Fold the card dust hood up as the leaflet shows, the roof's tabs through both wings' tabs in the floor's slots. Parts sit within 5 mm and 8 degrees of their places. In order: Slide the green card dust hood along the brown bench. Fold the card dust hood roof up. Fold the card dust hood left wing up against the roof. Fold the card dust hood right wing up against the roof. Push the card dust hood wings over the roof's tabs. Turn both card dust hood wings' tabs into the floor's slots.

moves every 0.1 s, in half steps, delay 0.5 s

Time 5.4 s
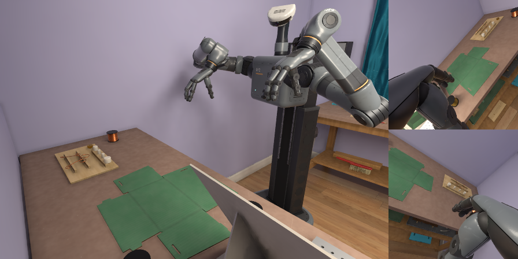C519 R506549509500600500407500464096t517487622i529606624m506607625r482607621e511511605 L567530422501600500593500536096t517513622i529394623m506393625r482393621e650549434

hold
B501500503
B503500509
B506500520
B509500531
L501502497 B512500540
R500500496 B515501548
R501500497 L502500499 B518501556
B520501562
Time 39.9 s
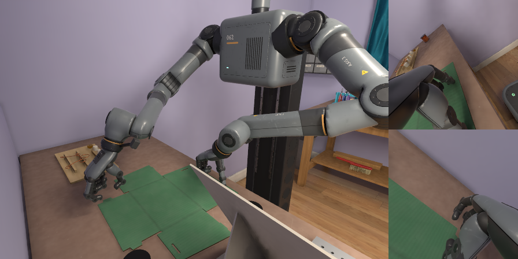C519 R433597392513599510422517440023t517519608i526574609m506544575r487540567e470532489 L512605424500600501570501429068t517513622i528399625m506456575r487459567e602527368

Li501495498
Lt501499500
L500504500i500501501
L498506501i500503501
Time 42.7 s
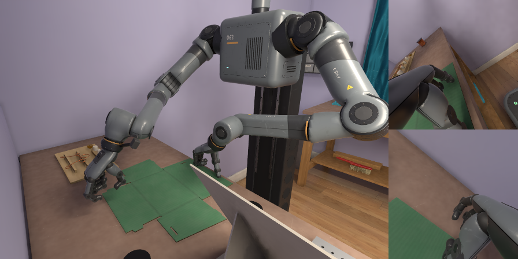C519 R433597392513599510422517440023t517519608i526574609m506544575r487540567e470532489 L509605440499600501570501429071t516513622i529395624m506456575r487459567e599537375

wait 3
L504504503t503497501
L505504506
L508504507
L509504509
L510504511t502499500
L511504512t501501499
L514504513t501503498i500501500
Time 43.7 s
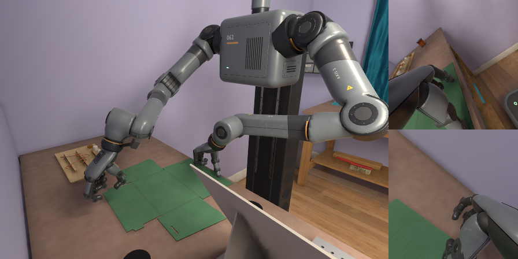C519 R433597392513599510422517440023t517519608i526574609m506544575r487540567e470532489 L510605440499600501570501429070t517512622i529395624m506456575r487459567e599538375

L514502515t500505498
L514502515t500505498
L514502515
L514502515t499498502
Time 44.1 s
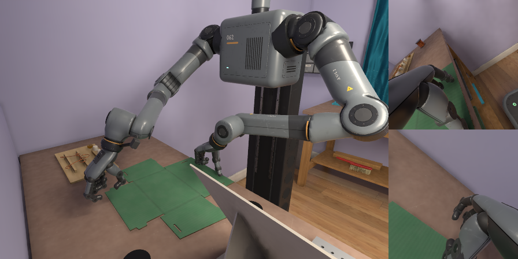C519 R433597392513599510422517440023t517519608i526574609m506544575r487540567e470532489 L511605442499600501570501429070t518512621i529394624m506456575r487459567e600538376

L515504512t499496503
L515504512i500502500
L518504513t500496502i499504501
L518506513i499506502
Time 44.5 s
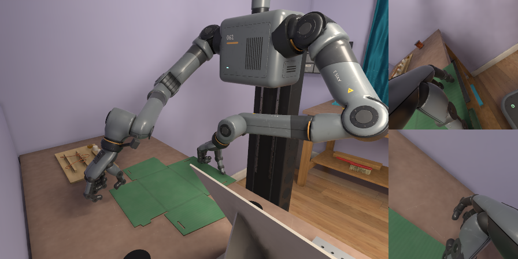C519 R433597392513599510422517440023t517519608i526574609m506544575r487540567e470532489 L514605445499600501570501429074t518516619i529395623m506456575r487459567e602539378

L515506512t502495502i499506502
L514504511i499507502
L512502510t502496501i499506501
L513502509t502498501i500505501
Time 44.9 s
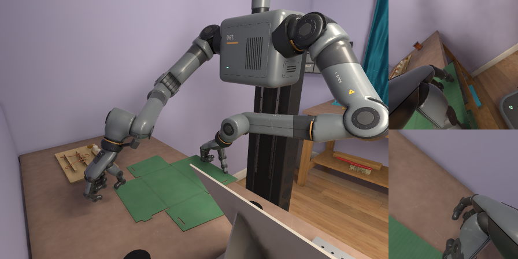C519 R433597392513599510422517440023t517519608i526574609m506544575r487540567e470532489 L517605448499600501570501429074t515516621i529395623m506456575r487459567e604540380

L513502507i500504501
L509502504t500501500i499504501
L506500504t499502499i500494499
L504500503i501490498
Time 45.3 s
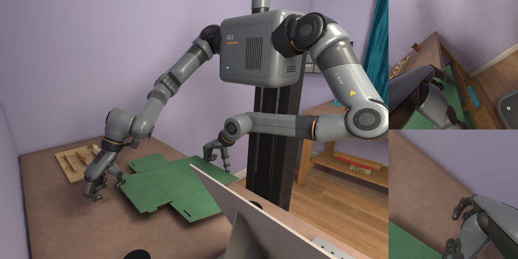C519 R433597392513599510422517440023t517519608i526574609m506544575r487540567e470532489 L520606450499600501570501429067t516512622i528401625m506456575r487459567e607541381

L504500503
hold
hold
hold
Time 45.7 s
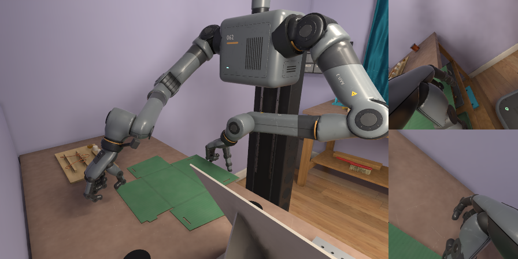C519 R433597392513599510422517440023t517519608i526574609m506544575r487540567e470532489 L522606452499600501570501429063t518511623i528406626m506456575r487459567e609541382

hold
hold
hold
hold
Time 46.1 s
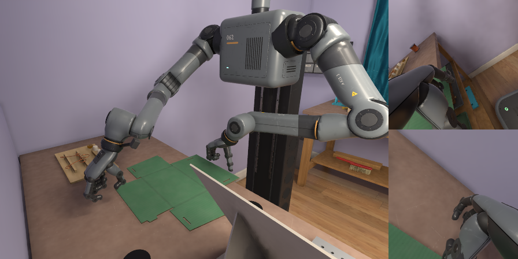C519 R433597392513599510422517440023t517519608i526574609m506544575r487540567e470532489 L522606452500600501570501429070t517512622i529395624m506456575r487459567e609541383

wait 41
R503500501502500499500 L500498500
R503502501503500496500 L500494500
R505504502502500495500 L499490498
R508504503504500494500 L499490498
R508504503504500495500 L499490498
R506504504506500495500 L497490499
R507506505505500493500 L497494499
R509506504505500493500 L496498497
R510508506505500493500 L495500496
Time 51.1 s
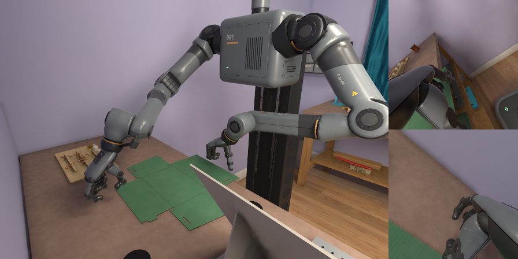C519 R433598393515598512422519440023t517519608i526574609m506544575r487540567e470531488 L522605452500600501570501429070t517512622i529395624m506456575r487459567e609541382

R508506507505500493500 L495500496
R508506507505500493500 L494500496
R509506504505500493500 L491500496
R509506504507500492500 L490500494
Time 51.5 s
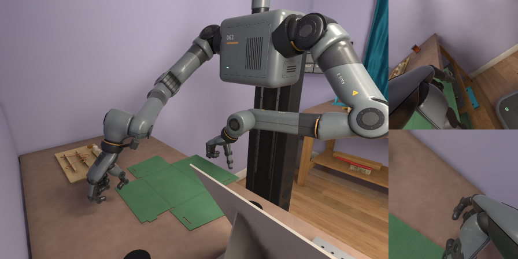C519 R435599393519597515423524441023t517519608i526574609m506544575r487540567e471531487 L522603452500600501570501429070t517512622i529395624m506456575r487459567e609540382

R508504507507500492500 L492500493
R508504507505500493500 L493500495
R509506504505500493500 L494502496
R509506504505500493500
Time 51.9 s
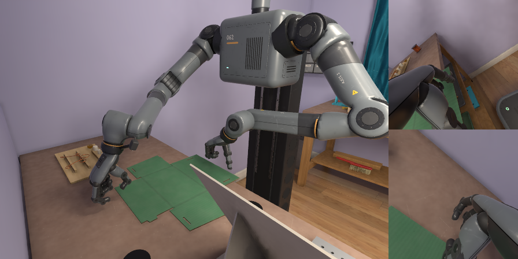C519 R437600395525595519425531442023t517519608i526574609m506544575r487540567e471531486 L521603451500600501570501429070t517512622i529395624m506456575r487459567e608540381

R509506504505500493500 L500502500
R509506504505500493500 L500502500
R508506503505500493500 L501504502
R508508503504500495500 L500504500
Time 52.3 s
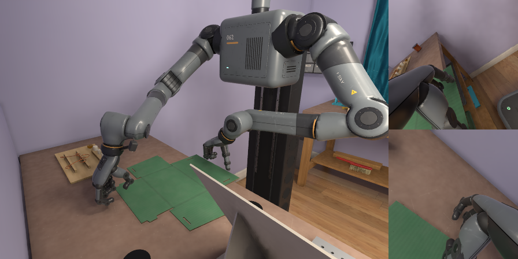C519 R439601396530592523427538444023t517519608i526574609m506544575r487540567e472530484 L519603449500600501570501429070t517512622i529395624m506456575r487459567e607540380

R506508504504500495500 L500504500
R506506504503500496500
R504504503503500496500 L499504498
L499504498
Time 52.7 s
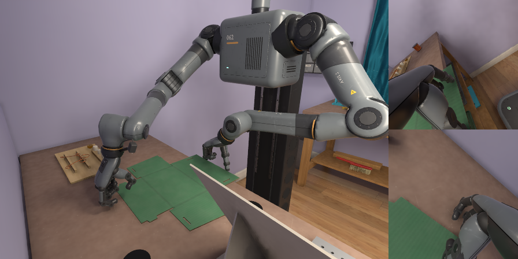C519 R441602397534590527429543445023t517519608i526574609m506544575r487540567e472530482 L519604449500600501570501429070t517512622i529395624m506456575r487459567e606540380

L498504501
hold
L500504500
Li500499500
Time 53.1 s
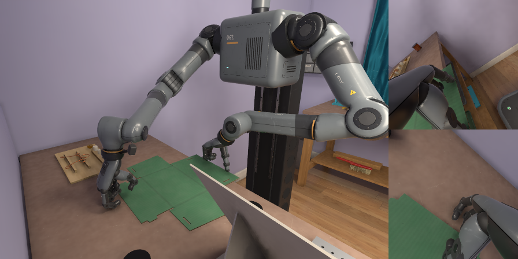C519 R443604398538588530431548447023t517519608i526574609m506544575r487540567e473529480 L519604449500600501570501429070t517512622i529395624m506456575r487459567e606540380

L500506500
hold
hold
hold
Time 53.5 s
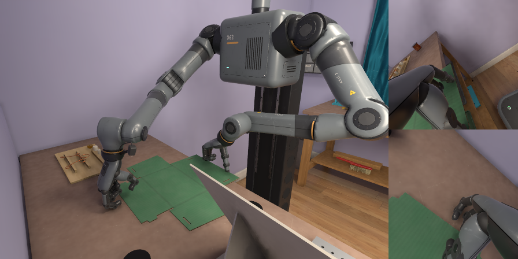C519 R443604398539587530431549447023t517519608i526574609m506544575r487540567e474529479 L518605449500600501570501429071t517513622i529395624m506456575r487459567e606541381

hold
Li500498499
Lt499499499
hold
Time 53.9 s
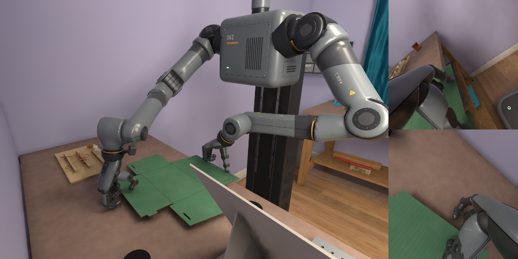C519 R443604398539587530431549447023t517519608i526574609m506544575r487540567e474529479 L518606449500600501570501429070t517513622i529396624m506456575r487459567e606541381

Lt500497500
R499500503 Lt500495502i500497499
R496500506 Lt501494502
R496500509 Li501497499
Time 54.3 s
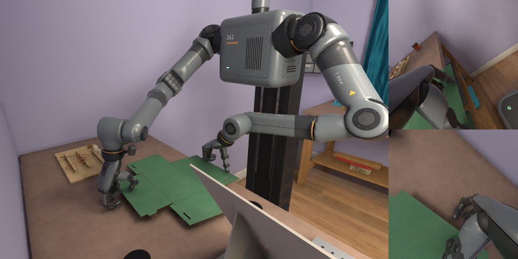C519 R443604398539587530431549447023t517519608i526574609m506544575r487540567e474529479 L518606449500600501570501429070t517513622i529396624m506456575r487459567e606541381

R495500512
R494502514
R494502514
R495502512
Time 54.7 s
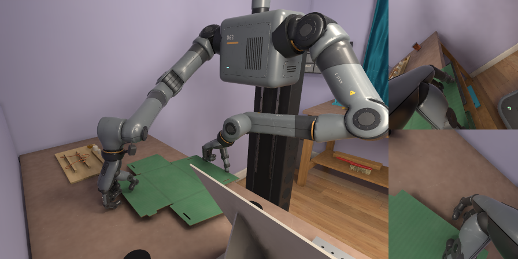C519 R443604399539587530431549447023t517519608i526574609m506544575r487540567e474529479 L518606449500600501570501429069t517512621i529396624m506456575r487459567e606541381

R495502512 Li500501500
R495502512
R497500513e491498513
R500500513
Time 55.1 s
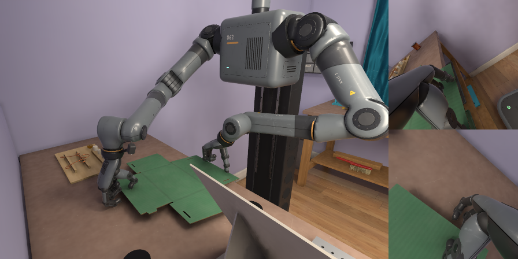C519 R442604401539587530431549447023t517519608i526574609m506544575r487540567e473530482 L518606449500600500570500429069t517510622i529393623m506456575r487459567e606541381

R503500514 Li500501501
R507500514
R509500513
R513500512
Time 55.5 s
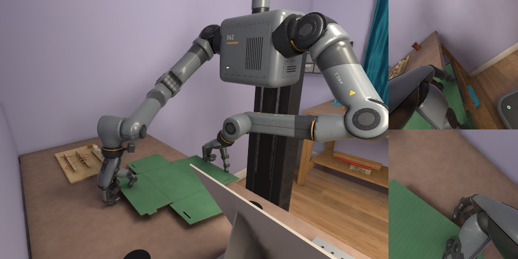C519 R441605404539587530431549447023t517519608i526574609m506544575r487540567e472531485 L518606449500600500570500429069t517510622i529394623m506456575r487459567e606541381

R512500510 L500504500i500501500
R509500509
R512502510i500499500
R511502508
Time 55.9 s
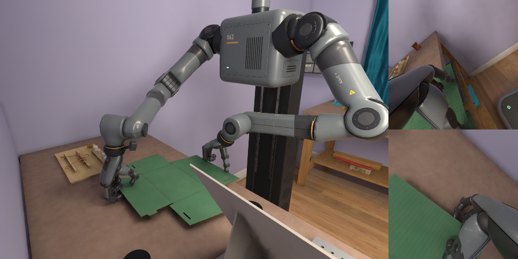C519 R442604407539587530431549447023t517519608i526574609m506544575r487540567e470531489 L518606449500600500570500429068t517510622i529394624m506456575r487459567e606541381

Li500501500
Ri500497499
Lt499497501
Lt498497501i500502501
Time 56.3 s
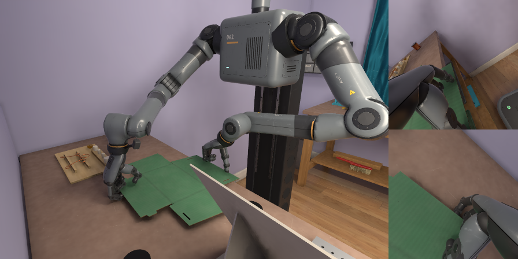C519 R444604409539587530431549447024t517519608i527575609m506544575r487540567e470533492 L518606449500600500570500429068t518510622i529395624m506456575r487459567e606540381

Ri500497499m500500499 Li500503501
Ri500496499 Lt498497500i500505501
Lt498498500i500505501
Rm500499500 Li500505501
R504500500 Lt498498500i500506502
Li499507502
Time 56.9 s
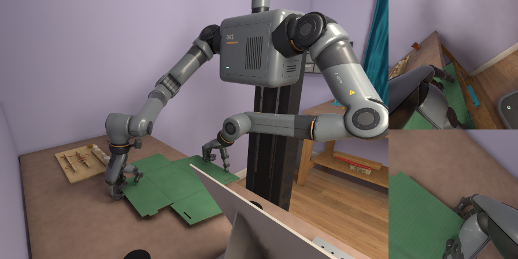C519 R444604409539587530431549447024t517519608i527575609m506544575r487540567e470533493 L518606449500600500570500429067t518510622i529396624m506456575r487459567e606541381

Li499507502
Ri500497499 Li499507501
Rm500500501
Ri500497499 Li499506501
hold
Li499506501
